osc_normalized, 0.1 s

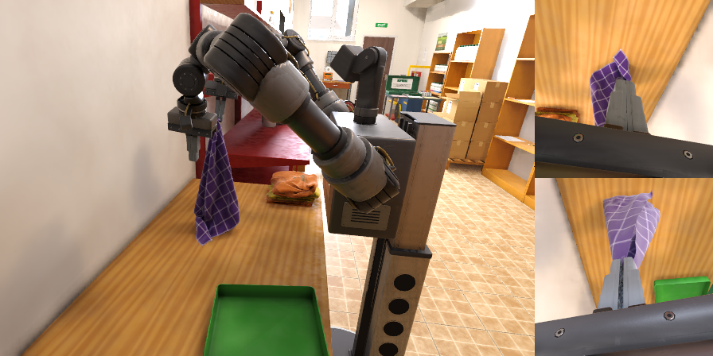R 513 -151 1202, 9 16 -98, -98 -16 -11, 2. L 501 153 1159, 9 -22 -97, 99 -6 10, 0. Base. Camera 224 930 1414, 10 -93 -36, -99 -12 4

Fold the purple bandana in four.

[-0.020, -0.007, 0.044, -0.001, 0.003, -0.034, 1.00, -0.006, 0.003, 0.103, 0.017, -0.014, -0.044, 0.92, 0.000, 0.000, 0.000]
